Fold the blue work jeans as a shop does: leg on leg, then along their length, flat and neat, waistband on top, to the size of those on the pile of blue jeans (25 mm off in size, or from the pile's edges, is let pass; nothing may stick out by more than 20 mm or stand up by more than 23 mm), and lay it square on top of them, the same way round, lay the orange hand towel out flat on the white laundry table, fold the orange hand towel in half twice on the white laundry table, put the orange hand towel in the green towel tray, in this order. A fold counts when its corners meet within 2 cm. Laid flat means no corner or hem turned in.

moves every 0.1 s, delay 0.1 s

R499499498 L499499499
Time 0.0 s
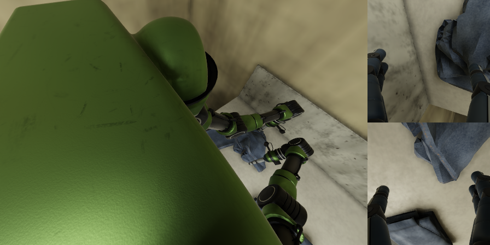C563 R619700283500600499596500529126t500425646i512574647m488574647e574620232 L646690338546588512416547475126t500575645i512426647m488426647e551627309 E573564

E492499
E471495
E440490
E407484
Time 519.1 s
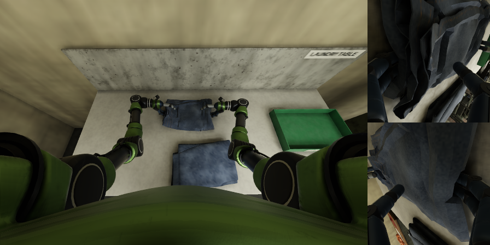C563 R539690370430571507571570492080t500451645i512549646m488548647e564643284 L471692372571571500571429499080t500549646i512451647m488451646e433641290 E500563

hold
R499499499 Lm500502501
Rm500499500
hold
Lm500502500
R500500498t500505500i500494500m500494500 L500500499t500496500i500506500m500505500
R501501498 L499502499i500505500m500504500
R502503498t500510500i500489500m500489500 L499503499t500490500i500511500m500509500
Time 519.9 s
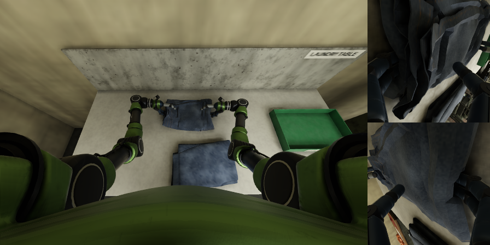C563 R539690370430571507570571492076t500453645i512546646m488547646e564643284 L471692372571571500571429499077t500547646i512453646m488453647e433641290 E500563

R502504499t500512500i500488500m500488500 L498504499t500488500i500512500m500511500
R502505499t500504500i500497500m500497500 L498505499t500488500i500512500m500512500
R502504499t500501500i500499500m500499500 L497505499t500488500i500512500m500512500
R502504499t500507500i500493500m500493500 L497504499t500488500i500512500m500512500
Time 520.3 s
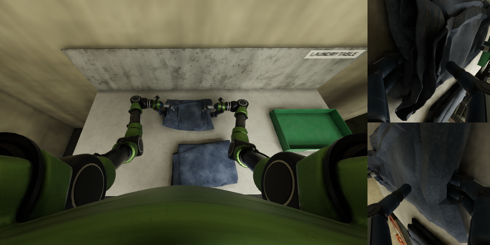C563 R540692370430571507570571492058t500463645i512538646m488538646e564642284 L471694372571571500571429499054t500535646i512464647m488463647e433641291 E500563

R502504499t500512500i500488500m500488500 L497504499t500487500i500512500m500513500
R502505499t500512500i500488500m500488500 L497504499t500487500i500512500m500513500
R502505499t500512500i500488500m500488500 L497505499t500487499i500512500m500513499
R502505498t500505500i500495500m500495500 L498505498t500493499i500505500m500507499
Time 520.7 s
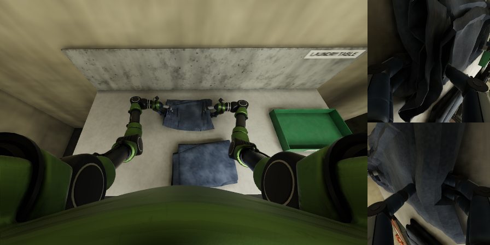C563 R540694370430571507570571492038t500473646i512528646m488528646e565642285 L469695372571570500570429499028t500521646i512477647m488476647e432640292 E500563

R501505498t500505500i500495500m500496500 L498505498t500498499i500506500m500507499
R501504499t500505500i500495500m500496500 L498504499i500507499m500507499
Rt500506500m500496500
R500503499t500506499i500496500m500496500 Li500507499
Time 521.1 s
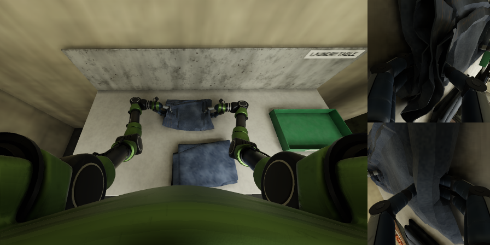C563 R541695370430571507571570492026t500479646i512522646m488522646e565642286 L469697372571570500570429499023t500522647i512481647m488481647e432640293 E500563

Rt500506499i500495500m500496500 L500501499t500497499m500506500
Rt500507499 Li500506500
Rt500501499i500495500m500496500 Li500506500m500506500
Ri500495500 Lt500496499i500507499m500508499
Ri500494499m500496500 Lt500496499i500508499m500508499
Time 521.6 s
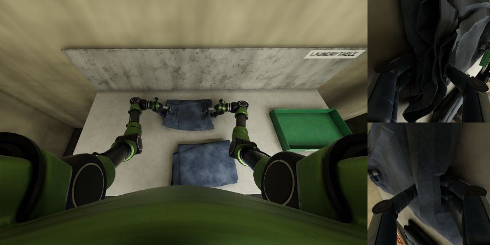C563 R541695370430571507571570492021t500481646i512518647m488518646e565641286 L468697372571570500570429499022t500524647i512485648m488484648e432639293 E500563

Ri500494499m500495500 Lt500496499i500503499m500508499
Rt500501500i500494500 Lt500496499m500508499
Rt500501500i500494500m500495500 Lt500492497i500506497m500506497
Ri500494500m500494500 Lt500486495i500511496m500509495
Ri500493499 Lt500481493i500514494m500513493
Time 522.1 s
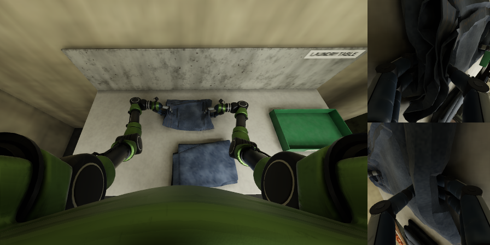C563 R541695370430571507570571492019t500478646i512514648m488515647e565642286 L468697372571570500570429499020t500525647i512486647m488488648e432639293 E500563

Ri500492499m500493499
Ri500492499m500493499 L500499499i500512495m500512495
Ri500492499m500493499
Ri500492498m500493499
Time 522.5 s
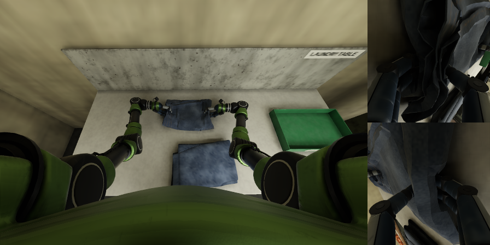C563 R541696370430571507570571492016t500477646i512509648m488511647e565642286 L469697372571570500570429499014t500521645i512489646m488490646e432639293 E500563

Ri500492498m500493499
Rm500492499
Rt500503499i500496498m500492498
Rt500507498i500493497m500494497
Rt500513496i500489495m500491495
Rt500518493i500486493m500488493
Rt500517494i500486493m500487494
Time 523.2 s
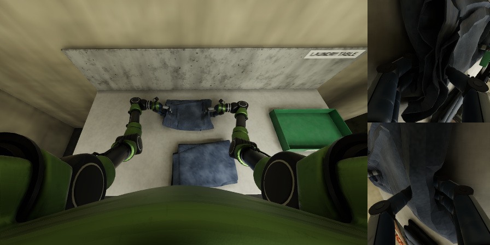C563 R541696370430571507570571492010t500478646i512505648m488506647e565642286 L469697372571570500570429499014t500520645i512489646m488490646e432640293 E500563

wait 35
R500496499 L499497499
R500493499501501500500 L499493499
R500488499 L499488499
R500483500 L499483499
R501477500 L499478499
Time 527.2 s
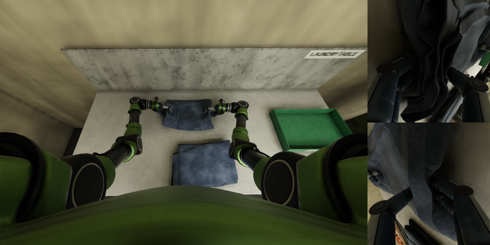C563 R541694369430571508570571492009t500479645i512504647m488505647e565642285 L469696372571571500571429499014t500520645i512489646m488490647e432640292 E500563

R501473500 L499474499
R501472500 L498471499
R501471499 L498470499
R501471498500501500500 L498469498500499500500
